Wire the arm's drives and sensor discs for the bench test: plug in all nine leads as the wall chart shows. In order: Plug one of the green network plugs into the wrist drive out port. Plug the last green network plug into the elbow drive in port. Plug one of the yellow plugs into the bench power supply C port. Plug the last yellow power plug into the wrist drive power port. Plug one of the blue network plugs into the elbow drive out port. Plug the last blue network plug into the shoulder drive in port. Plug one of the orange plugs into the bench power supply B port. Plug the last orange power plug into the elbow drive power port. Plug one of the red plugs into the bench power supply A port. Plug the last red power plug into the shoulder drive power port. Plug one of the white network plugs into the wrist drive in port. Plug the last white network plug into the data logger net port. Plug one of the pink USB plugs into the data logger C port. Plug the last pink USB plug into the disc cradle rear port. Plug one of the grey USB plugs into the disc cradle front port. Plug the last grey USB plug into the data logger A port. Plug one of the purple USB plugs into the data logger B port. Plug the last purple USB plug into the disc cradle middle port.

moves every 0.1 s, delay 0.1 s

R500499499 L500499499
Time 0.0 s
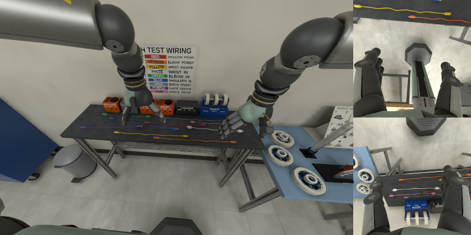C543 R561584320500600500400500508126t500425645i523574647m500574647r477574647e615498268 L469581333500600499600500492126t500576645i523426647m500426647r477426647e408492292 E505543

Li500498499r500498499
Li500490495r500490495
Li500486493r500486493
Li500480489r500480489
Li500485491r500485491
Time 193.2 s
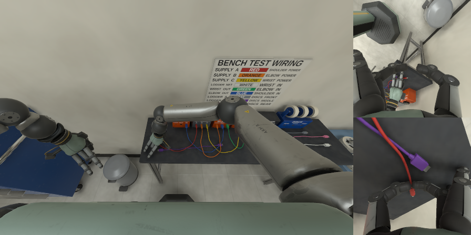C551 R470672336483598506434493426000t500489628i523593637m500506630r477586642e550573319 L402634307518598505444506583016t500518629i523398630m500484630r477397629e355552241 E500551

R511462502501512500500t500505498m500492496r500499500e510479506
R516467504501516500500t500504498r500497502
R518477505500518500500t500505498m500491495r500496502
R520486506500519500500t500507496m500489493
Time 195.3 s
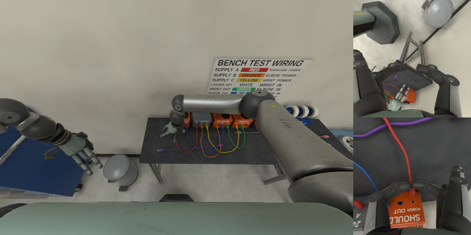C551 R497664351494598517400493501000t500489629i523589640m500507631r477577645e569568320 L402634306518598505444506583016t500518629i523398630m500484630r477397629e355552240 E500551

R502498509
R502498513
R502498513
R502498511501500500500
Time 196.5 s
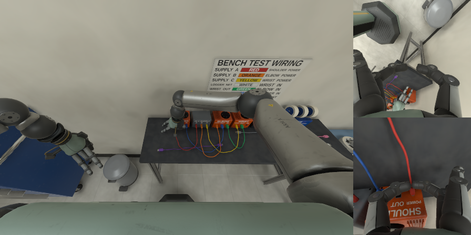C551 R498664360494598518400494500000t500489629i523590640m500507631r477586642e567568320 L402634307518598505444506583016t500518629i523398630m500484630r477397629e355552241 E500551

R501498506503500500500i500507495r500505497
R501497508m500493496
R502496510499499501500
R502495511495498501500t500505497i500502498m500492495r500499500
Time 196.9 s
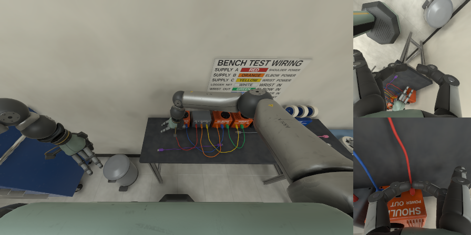C551 R498664360494598519400494500000t500489629i523593637m500507631r477590639e567568321 L402634307518598505444506583016t500518629i523398630m500484630r477397629e355552241 E500551

R500497508497502500500
R499497508502506500500t500506497i500499501m500490494r500497502
R500498508503503500500t500507496i500496503
R502498508503499500500i500495504m500489493r500497502
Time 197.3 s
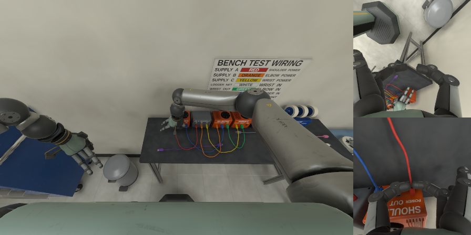C551 R497664361494599516400494502000t500489629i523595635m500507631r477589639e565568321 L402634307518598505444506583016t500518629i523398630m500484630r477397629e355552241 E500551

R502497508502498500500i500497502m500488492r500496502
hold
Rt500508495m500487491r500496502
hold
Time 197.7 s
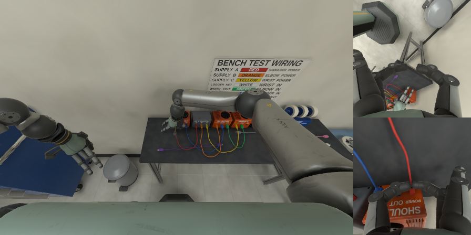C551 R497664362494598517400494500000t500489629i523590639m500506631r477585641e565568321 L402634307518598505444506583016t500518629i523398630m500484630r477397629e355552241 E500551

R502497507t500509494i500502499m500485490r500496502
R502497505t500510494i500502499r500496502
R502497502
R502498499r500497502
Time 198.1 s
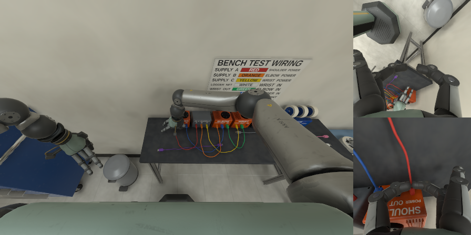C551 R498664361494598517400494500000t500489629i523589640m500506631r477581643e566568321 L402634307518598505444506583016t500518629i523398630m500484630r477397629e355552241 E500551

R501498496
R501498496
Rt500508495i500499500m500486491r500498501
Rt500509494m500485490
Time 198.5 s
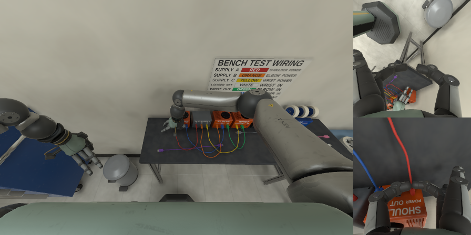C551 R498664360494598518400494501000t500490629i523589640m500507631r477579645e567568320 L402634306518598505444507583016t500518629i523398630m500484630r477397629e355552240 E500551

Rm500484490r500499500
R501499497i500505497m500485490
Rt500506496i500508495m500490493r500507497
Rt500499498i500514490m500501497r500514492
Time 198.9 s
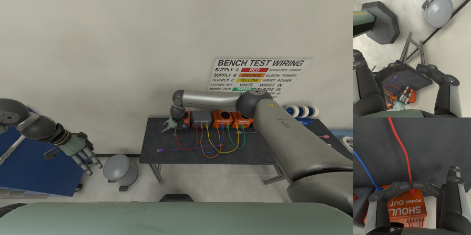C551 R498664360494598518400494501000t500490629i523586642m500506631r477577645e567568320 L402634306518598505444506583016t500518629i523398630m500484630r477397629e355552240 E500551

Rt500494500i500509493m500508499r500522486
Rt500493500i500511491m500509500r500518488
Ri500509492m500508501r500513490
Ri500509492m500504501
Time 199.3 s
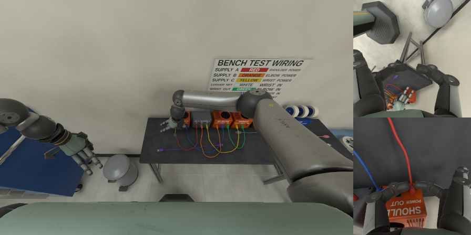C551 R498664360494598518400494501011t500485629i523596635m500513630r477599632e567568320 L402634306518598505444506583016t500518629i523398630m500484630r477397629e355552240 E500551

Rt500499500
R501498499i500504496r500501499
R501491498i500504496
R501483496500499500500e502488502
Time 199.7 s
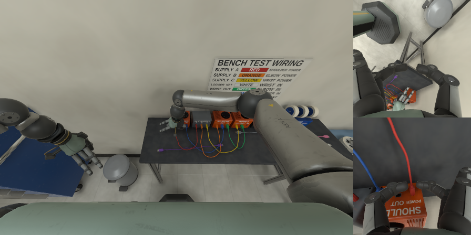C551 R498663360494598518400494501015t500483629i523599632m500516631r477602629e567568320 L402634306518598505444506583016t500518629i523398630m500484630r477397629e355552240 E500551

R503476485500494500500i500504496
R506472474499489500500
R508475471499486500500
R509481474500483500500
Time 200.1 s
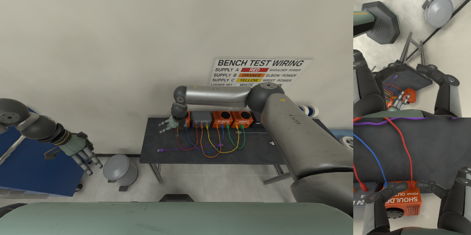C551 R499653352492598517401494489015t500483629i523599633m500516631r477602629e572562320 L402634306518598505444507583016t500518629i523398630m500484630r477397629e355552240 E500551

R508490481500481500500i500504496
R507494489499481500500
R507496492499482499500
R507497493500481500500i500504496
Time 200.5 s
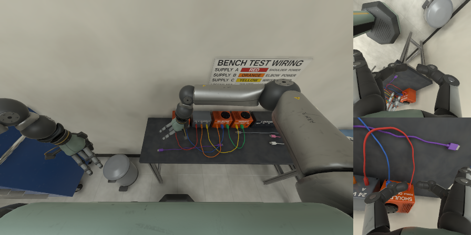C551 R502649345488598514408494462015t500483629i523598633m500516631r477602629e579558320 L402634307518598505444506583016t500518629i523398630m500484630r477397629e355552240 E500551

R507498493500481500500
R508498494500482500500
R508498495500482500500i500504496e506492499
R507498496499481500500e508493498
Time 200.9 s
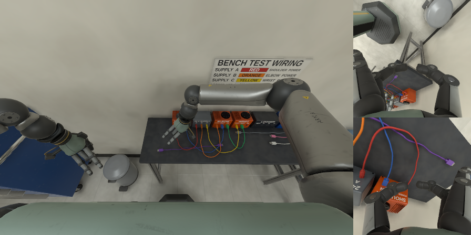C551 R505648343485598510422495438015t500483629i523598633m500516631r477602629e584557318 L402634306518598505444506583016t500518629i523398630m500484630r477397629e355552240 E500551

R506498496499481500500e507495498
R507499496500482500500
R507500496500482500500i500504496
R507499496500481500500
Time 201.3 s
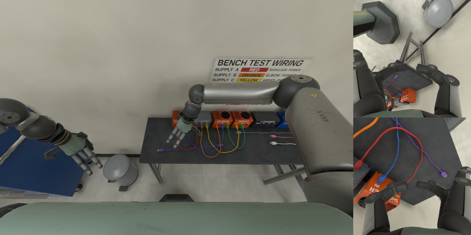C551 R507648341483598505443494418015t500483629i523598633m500516631r477602629e587554318 L402634306518598505444506583016t500518629i523398630m500484630r477397629e355552240 E500551

R507499496500482500500
R507499497500482500500
R507499497500481500500i500504496
R507499496500482500500
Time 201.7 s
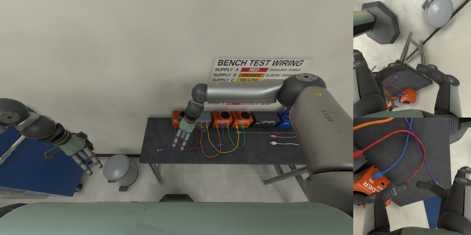C551 R510648340482598500468494405015t500483629i523598633m500516631r477602629e589552317 L402634307518598505444506583016t500518629i523398630m500484630r477397629e355552240 E500551

R507499496500482500500
R506499496499483500500
R505499497500488500500
R503499498500492500500i500504496
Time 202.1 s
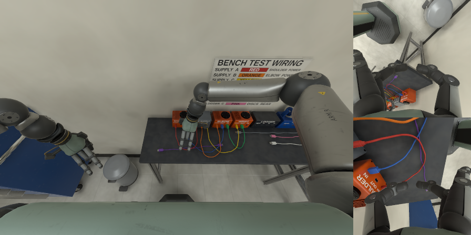C551 R512647339483598495493494400015t500483629i523597634m500516631r477602629e590551317 L402634307518598505444506583016t500518629i523398630m500484630r477397629e355552240 E500551

R502499499500496500500
hold
hold
Ri500504497 B500498500
B500493500
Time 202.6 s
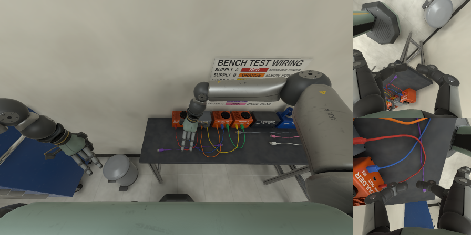C551 R513647339483598494499494400015t500483629i523597634m500516631r477602629e590550317 L402634306518598505444506583016t500518629i523398630m500484630r477397629e355552240 E500551

B500486500
Ri500504496 B500478500
B500471500
Ri500504497 B500464500
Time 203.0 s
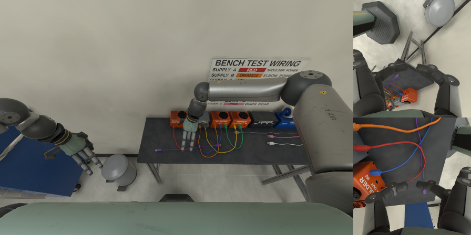C551 R514647339483598494498494400015t500483629i523600632m500516631r477602629e592550317 L403634307518598505444507583016t500518629i523398630m500484630r477397629e356552240 E500551

Ri500502498 B500457500
Ri500504496 B500452500
Ri500502498 B500447500
B500442501
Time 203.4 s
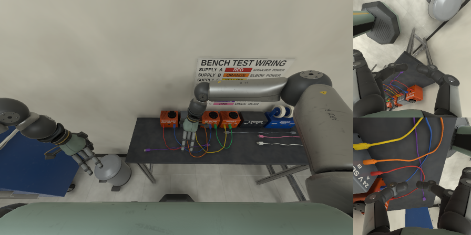C551 R513647339483598494498494400015t500483629i523601630m500516631r477602629e591550317 L402634307518598505444506583016t500518629i523398630m500484630r477397629e355552240 E500551

B500437501
B500435500
B500432500
B500431500
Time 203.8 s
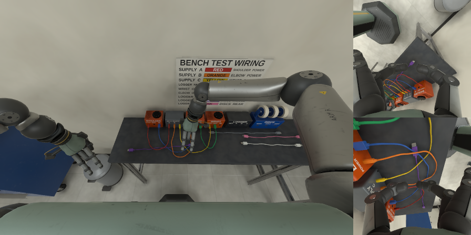C551 R513647339483598494498494400015t500483629i523603629m500516631r477602629e591550317 L402634307518598505444507583016t500518629i523398630m500484630r477397629e355552240 E500551

B500429500
B500428500
B500429501
B500430500
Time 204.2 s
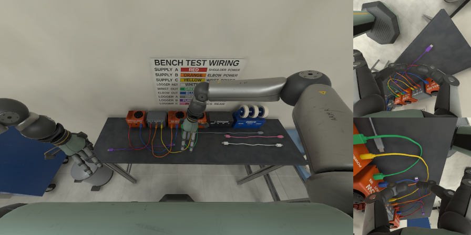C551 R513647339483598494498494400015t500483629i523603629m500516631r477602629e590550317 L402634306518598505444506583016t500518629i523398630m500484630r477397629e355552240 E500551

B500432500
B500435500
B500438501
B500444500
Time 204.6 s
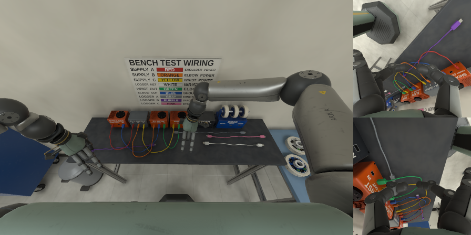C551 R512647339483598494498494400015t500483629i523603629m500516631r477602629e590550317 L402633307518598505444506583016t500518629i523398630m500484630r477397629e354552240 E500551

B500448500
B500453500
B500460501
B500467500
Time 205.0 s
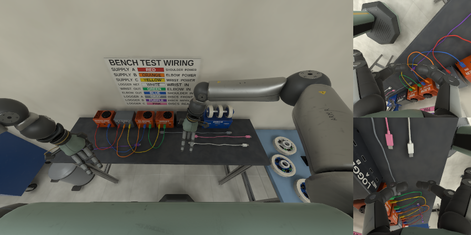C551 R512647339483598494498494400015t500483629i523603629m500516631r477602629e589550317 L401633306518598505444506583016t500518629i523398630m500484630r477397629e354552240 E500551

B500473500
B500480500
B500488500
B500495500
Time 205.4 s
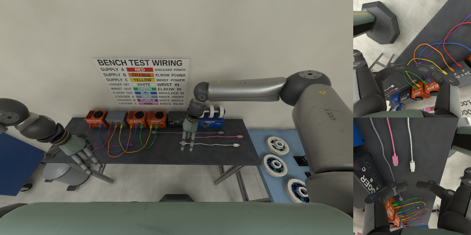C551 R512647339483598494498494400015t500483629i523603629m500516631r477602629e589550317 L401633306518598505444506583016t500518629i523398630m500484630r477397629e354552240 E500551

hold
hold
hold
hold
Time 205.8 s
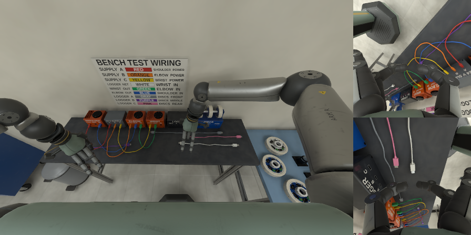C551 R513647339483598494498494400015t500483629i523603629m500516631r477602629e590550317 L402634306518598505444506583016t500518629i523398630m500484630r477397629e355552240 E500551

hold
R502506498t500498500m500502500
R502515497
R503523496
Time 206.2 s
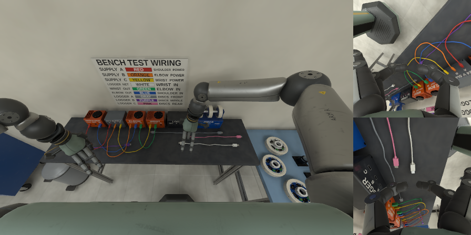C551 R513648339483598494498494400016t500483629i523603629m500516631r477602629e590551317 L402633307518598505444506583016t500518629i523398630m500484630r477397629e355552240 E500551

R504527496
R504523497
R504517497
R502508498
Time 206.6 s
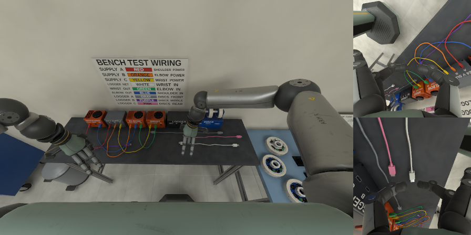C551 R514659338483598494498494400019t500481629i523603629m500518631r477602629e590557316 L402634306518598505444506583016t500518629i523398630m500484630r477397629e355552240 E500551

R502504498
hold
hold
hold
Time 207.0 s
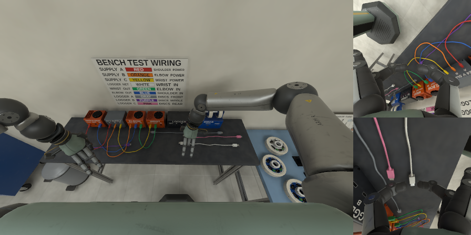C551 R514662337483598494498494400019t500481629i523603629m500518631r477602629e590559316 L402634306518598505444506583016t500518629i523398630m500484630r477397629e355552240 E500551

hold
hold
R500499499
hold
R500499499
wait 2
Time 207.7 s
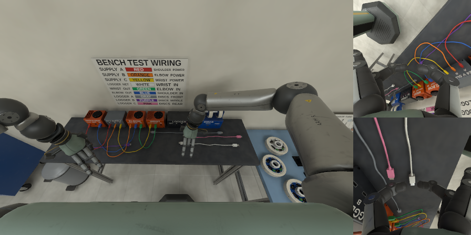C551 R514662337483598494498494400019t500481629i523603629m500518631r477602629e589559316 L402634307518598505444506583016t500518629i523398630m500484630r477397629e355552240 E500551

R501507498500501501500t500501500m500498500
R501515497t500503499i500499501m500496498r500499501
R501520497500501500500t500501500m500499500r500501500
R500520498500501500500
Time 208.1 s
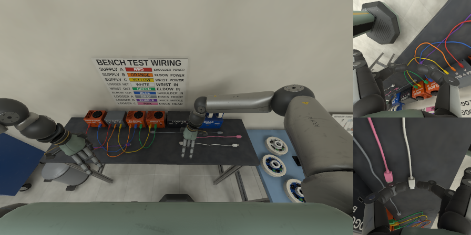C551 R514666337482598494497494400016t500482628i523603629m500515630r477602629e589561316 L402634307518598505444506583016t500518629i523398630m500484630r477397629e355552240 E500551

R500517498m500501501
R501511499
R501505498i500501500
hold
